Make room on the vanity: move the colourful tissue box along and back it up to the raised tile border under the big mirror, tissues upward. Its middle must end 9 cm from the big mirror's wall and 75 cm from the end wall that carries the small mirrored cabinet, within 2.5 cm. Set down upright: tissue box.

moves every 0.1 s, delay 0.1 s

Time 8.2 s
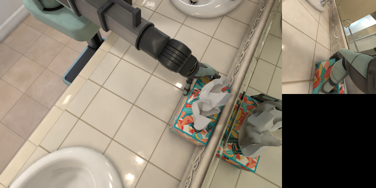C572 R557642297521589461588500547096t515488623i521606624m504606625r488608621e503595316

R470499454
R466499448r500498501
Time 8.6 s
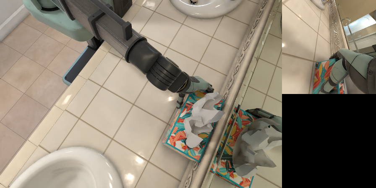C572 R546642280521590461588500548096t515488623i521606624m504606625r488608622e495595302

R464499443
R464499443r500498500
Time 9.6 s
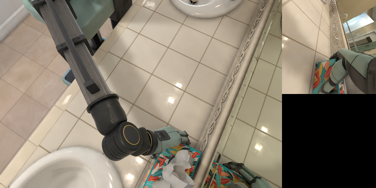C572 R523642241523589460587500549096t515488623i521606624m504606625r488607621e477595267

hold
hold
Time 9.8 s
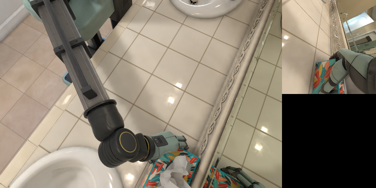C572 R523642239523589460587500549096t515488623i521606624m504606625r488607621e477595265

Rr499499501
hold
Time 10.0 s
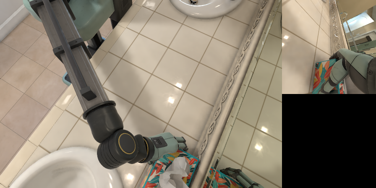C572 R523642239523589460587500549096t515488623i521606624m504606625r487607622e476595265

hold
R496495506
R493490514r500499500
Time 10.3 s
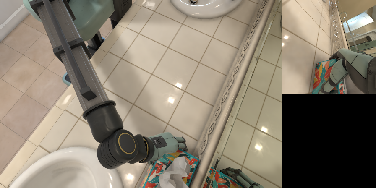C572 R522642240523589460587500549096t515488623i521606624m504606625r487607622e476595266

R488481523
R484471530r500501499
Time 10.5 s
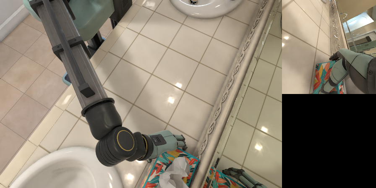C572 R521639243523589460587500549096t515488623i521606624m504606625r487606622e475593269

R481463533
R479458534
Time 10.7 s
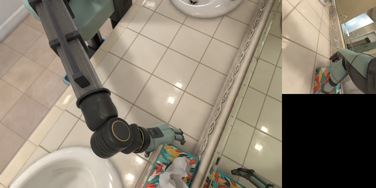C572 R517632250523589460587500549096t515488623i521606624m504606625r487607621e472588274

R479456534
R479455533r501500500
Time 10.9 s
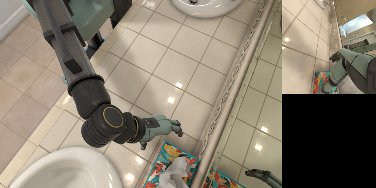C572 R514625255523589460587500549096t515488623i521606624m504606625r487607621e469583280

R481458531
R482463528
